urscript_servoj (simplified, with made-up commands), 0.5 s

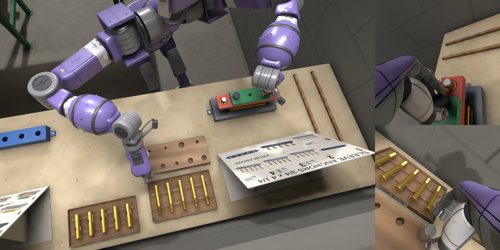R joints 145 82 -104 119 -116 75 -120, 504 -373 81, 0 0 -100, 94 -35 0, 41, tips 15 19 124, 24 75 125, 6 75 125, -10 40 66. L joints 155 23 -117 89 105 -112 154, 519 172 138, 0 0 -100, 17 -99 0, 21, tips 15 -28 124, 24 -64 125, 6 -64 126, -10 -41 63. Torso joints 325. Base. Camera 657 -340 920, -23 21 -95, 56 82 4
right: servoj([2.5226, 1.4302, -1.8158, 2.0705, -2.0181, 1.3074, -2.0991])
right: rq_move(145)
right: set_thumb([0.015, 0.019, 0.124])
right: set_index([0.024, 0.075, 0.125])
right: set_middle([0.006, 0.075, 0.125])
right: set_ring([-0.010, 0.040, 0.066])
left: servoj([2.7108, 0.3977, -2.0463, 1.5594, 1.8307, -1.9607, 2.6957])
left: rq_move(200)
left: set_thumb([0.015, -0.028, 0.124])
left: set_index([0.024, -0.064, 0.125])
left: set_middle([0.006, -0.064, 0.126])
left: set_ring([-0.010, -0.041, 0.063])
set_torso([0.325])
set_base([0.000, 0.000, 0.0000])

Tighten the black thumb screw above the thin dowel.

right: rq_move(144)
right: set_ring([-0.010, 0.040, 0.065])
left: servoj([2.7431, 0.4875, -2.0106, 1.7583, 1.6488, -1.8633, 2.4237])
left: rq_move(240)
left: set_thumb([0.016, -0.043, 0.121])
left: set_index([0.023, -0.056, 0.123])
left: set_middle([0.006, -0.056, 0.123])
left: set_ring([-0.010, -0.041, 0.059])
set_base([0.000, 0.000, 0.0002])
